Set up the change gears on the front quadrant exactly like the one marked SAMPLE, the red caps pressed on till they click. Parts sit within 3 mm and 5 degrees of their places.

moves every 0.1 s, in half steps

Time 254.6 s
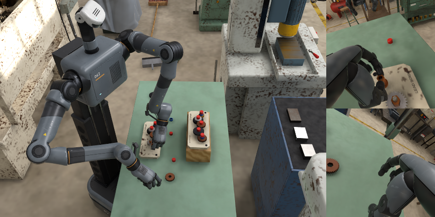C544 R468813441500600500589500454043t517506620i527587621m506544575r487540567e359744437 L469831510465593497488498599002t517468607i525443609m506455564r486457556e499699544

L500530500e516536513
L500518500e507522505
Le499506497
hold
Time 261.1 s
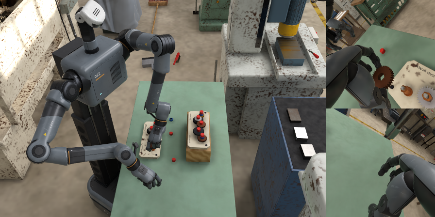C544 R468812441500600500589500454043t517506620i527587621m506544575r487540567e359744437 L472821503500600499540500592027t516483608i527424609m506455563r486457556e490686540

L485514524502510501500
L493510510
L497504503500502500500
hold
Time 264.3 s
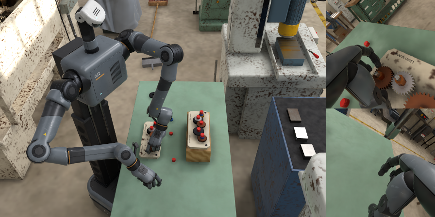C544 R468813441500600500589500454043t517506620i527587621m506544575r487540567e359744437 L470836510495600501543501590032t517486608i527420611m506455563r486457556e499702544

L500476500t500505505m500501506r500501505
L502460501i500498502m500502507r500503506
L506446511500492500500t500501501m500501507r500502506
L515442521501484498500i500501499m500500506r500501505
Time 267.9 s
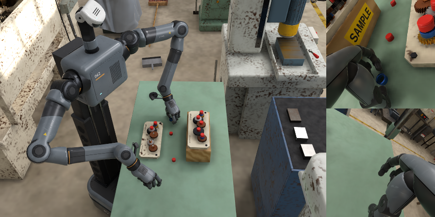C544 R468813441500600500589500454043t517506620i527587621m506544575r487540567e359744437 L496841570501600500444501583020t517479607i526429609m506456575r487460567e509714623

Lt500501501i500501500m500499500r500500499
Lt500501501i500501500m500499500
Lt500500501i500501501m500500501r500500501
L500502500t500495500i500505500
hold
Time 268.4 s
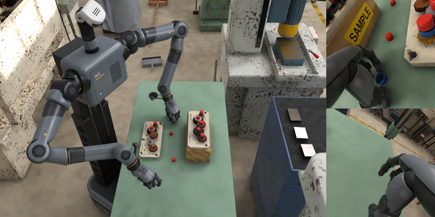C544 R468813441500600500589500454043t517506620i527587621m506544575r487540567e359744437 L496842571501600500444501583016t518477608i526433609m506456575r487460567e509715623

L500498500t500495500i500505500
Li500505500
Lt500498500i500505500
Li500502500
Lt500499499i500502499m500500499r500500499
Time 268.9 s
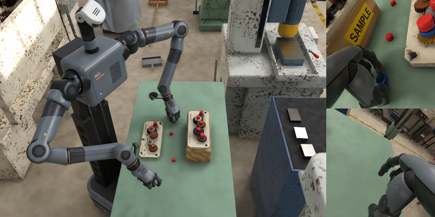C544 R468813441500600500589500454043t517506620i527587621m506544575r487540567e359744437 L496842570501600500444501583010t517474608i525438609m506456575r487460567e509714623

L500498500t501496498i500504498m500500497r500500497
L500492500t501494497i500506496
L500478500500502500500m500500497r500500497
L499460497500506500500t500493498i499508497m500500497r500500497
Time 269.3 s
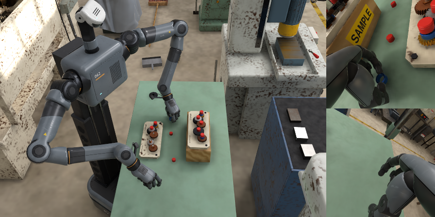C544 R469813441500600500589500454043t517506620i527587621m506544575r487540567e359744437 L496839571501600500445501583008t518472607i525439608m506456572r487460564e508712624

L504438486500516500500m500500497r500500497
L508422471500528500500m500500497r500500497
L511430439500536500500m500500497r500500497e506428470
L514448410499538502500e534438406
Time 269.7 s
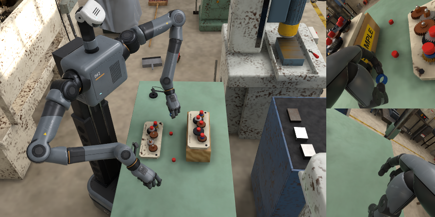C544 R468812441500600500589500454043t517506620i527587621m506544575r487540567e359744437 L497825564501600499461501592008t516472608i525439609m506456568r487460560e506699625

L514468395502538501500i499508496m500500497r500499498e542450366
L505482391502538501500e531464359
L480492394502538501500m500500497r500499498e518480364
L458496400500538500500e506490372
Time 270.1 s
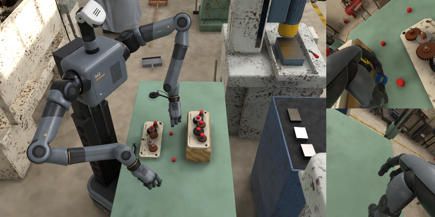C544 R469813441500600500589500454043t517506620i527587621m506544575r487540567e359744437 L497820541500600500489500599008t516472608i525439609m506456565r487459558e513691596

L439498409500538500500e496496381
L427498415498538499500t502493498m500499499r500498499e485494381
L421498419498536499500
L422502423500536500500
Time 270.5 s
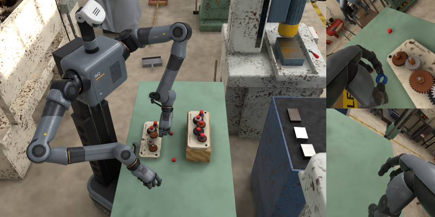C544 R468812441500600500589500454043t517506620i527587621m506544575r487540567e359744437 L483820522500600500517500599008t516472608i525439609m506455563r486457556e510690570

L430508435500532500500e465506409
L444514448498528499500e467510425
L464520467499520502500e479518452
L483520484499512502500e492522477
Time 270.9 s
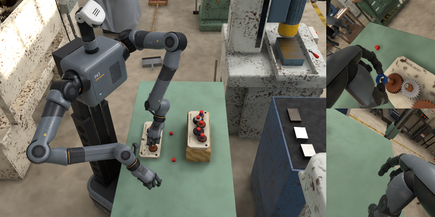C544 R468813441500600500589500454043t517506620i527587621m506544575r487540567e359744437 L470823510500600500537500593008t517472608i525439609m506455563r486457556e503692553

L495514496e501516494
L500504500498502499500e502508501
L500500500e503502503
hold
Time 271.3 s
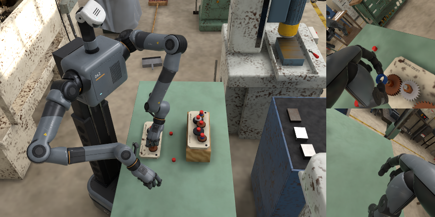C544 R469813441500600500589500454043t517506620i527587621m506544575r487540567e359744437 L470825509500600499539500592008t517472608i525439609m506455563r486457556e504694553

hold
L500512500500500504500
L500526500499500506500
L500532500499500506500
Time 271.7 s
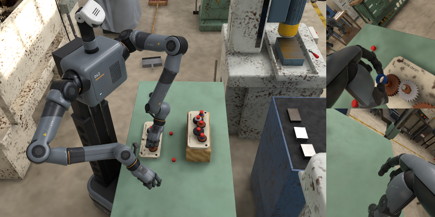C544 R468813441500600500589500454043t517506620i527587621m506544575r487540567e359744437 L469828509498600499539501592008t517472608i525439609m506455563r486457556e505698554

L500528500
L498516499
hold
hold
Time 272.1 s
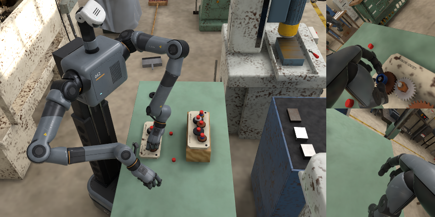C544 R468813441500600500589500454043t517506620i527587621m506544575r487540567e359744437 L469832509496600499539502592008t517472608i525439609m506455563r486457556e506702555

hold
L501506503
L502514501
Lt503493497i499509495
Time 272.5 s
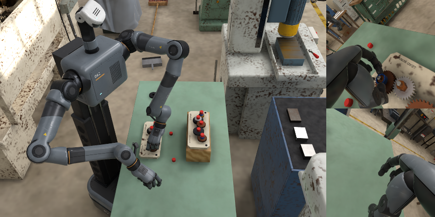C544 R468813441500600500589500454043t517506620i527587621m506544575r487540567e359744437 L470833509496600499539502592008t517472608i525439609m506455563r486457556e506703555

hold
L499500502
hold
hold
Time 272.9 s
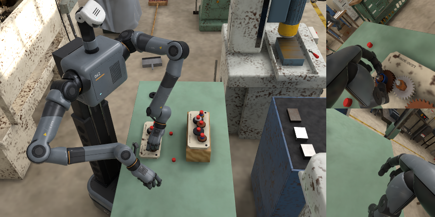C544 R468813441500600500589500454043t517506620i527587621m506544575r487540567e359744437 L469833509496600499539502592009t518472608i525439609m506455563r486457556e506704555

hold
hold
L499500502
hold
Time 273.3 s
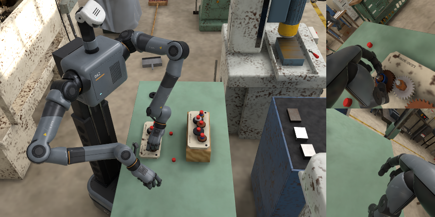C544 R468813441500600500589500454043t517506620i527587621m506544575r487540567e359744437 L469833509496600499539502592009t518472608i525439609m506455563r486457556e506704555

hold
Lt501497499i500505498
L499498502t500501500i500501500
Li500499500
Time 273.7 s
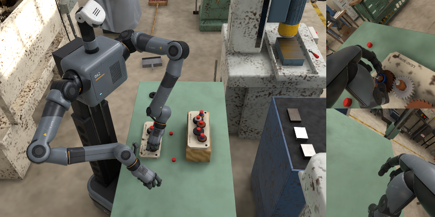C544 R468813441500600500589500454043t517506620i527587621m506544575r487540567e359744437 L469833510496600499539502592010t518473608i525438610m506455563r486457556e506704555

L502496501t500502500i500498500
L500494500t500502500i500498500
L500490500t500503500i500498499
L500474500t500505500i501493499m500501504r500502504
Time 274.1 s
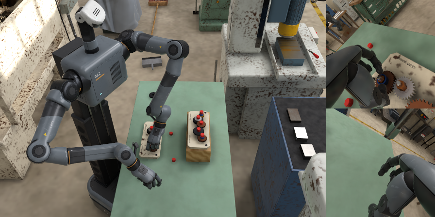C544 R468813441500600500589500454043t517506620i527587621m506544575r487540567e359744437 L469832510496600499539502592014t517475608i526436609m506455563r486457556e506703555

L500456500501500498500t500503500m500500506r500503506
L500438500500500496500m500500506r500502507
L498430499500500496500m500500506r500501506e475422494
L498442499502500496500m500500505r500500504e472432490
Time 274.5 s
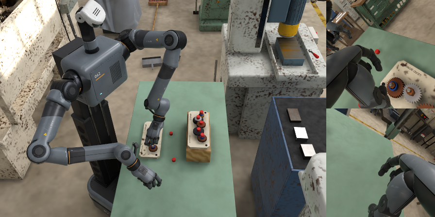C544 R468813441500600500589500454043t517506620i527587621m506544575r487540567e359744437 L469818510499600499539501592019t517478608i526430609m506456571r487460564e503689554

L500462500m500501505r500500503e474454489
L500482500501500498500e485476494
L500494500e496492498
hold
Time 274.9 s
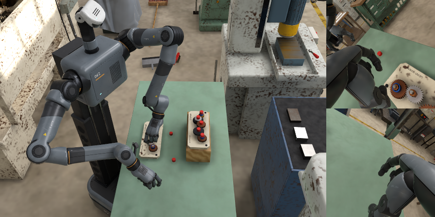C544 R469812441500600500589500454043t517506620i527587621m506544575r487540567e359744437 L469815510500600500539500592019t517478608i526430609m506457575r487460566e500683553

hold
hold
R500490500e500492500 L500492500e500492500
R500476500e500476500 L500476500e500476500
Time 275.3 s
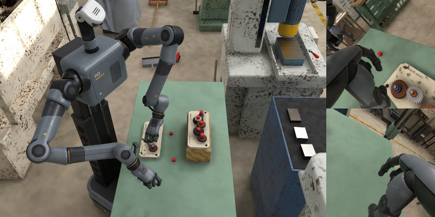C544 R469811441500600500589500454043t517506620i527587621m506544575r487540567e359743437 L470813510500600500539500592019t517478608i526430609m506457575r487460566e500682553

R500460500e500460500 L500460500e500460500
R499450502e498452499 L499450502e499450502
R499444502e499450497 L499444502e497444503
R500448500e499452497 L500448500e497448503
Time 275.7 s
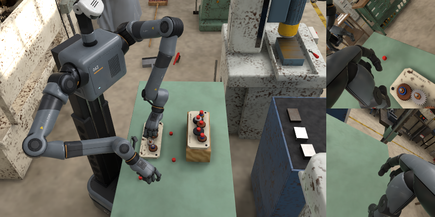C544 R469800441500600500589500454043t517506620i527587621m506544575r487540567e359734437 L469802510500600500539500592019t517478608i526430609m506457575r487460566e499672553

R501456498e500458500 L501456498e499456502
R500462500e500460500 L500462500e503462499
R500462500e500458500 L500462500e501462498
R500466500e499462502 L500468500e502466496
